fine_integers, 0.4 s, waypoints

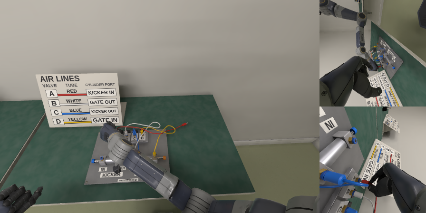R 510 191 101, 77 -18 -62, 23 97 1, 0, tips 14 37 124, 16 55 126, 6 44 74, -10 40 66, -21 39 60. L 227 384 225, 79 4 -62, -5 100 1, 41, tips 16 -8 124, 15 -85 125, 6 -44 74, -10 -40 66, -21 -39 60. Base. Camera 110 -2 696, 68 -3 -74, -5 -100 0
50964,19098,10061,2614,22206,-1189,0,1447,3701,12416,1625,5474,12564,634,4410,7385,-977,3963,6595,-2114,3876,5997,22688,38372,22473,-506,22354,323,4123,1554,-804,12421,1539,-8479,12519,619,-4375,7399,-1003,-3998,6588,-2122,-3891,5959,0,0,0

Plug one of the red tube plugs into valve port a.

50934,19009,9279,2606,22222,-1201,0,1546,4211,12291,1728,4909,12429,603,4395,6910,-974,3961,6140,-2067,3916,5564,22687,38375,22473,-505,22354,324,4118,1549,-815,12422,1542,-8498,12520,612,-4391,7386,-1013,-4009,6511,-2098,-3883,5961,-2,-1,0
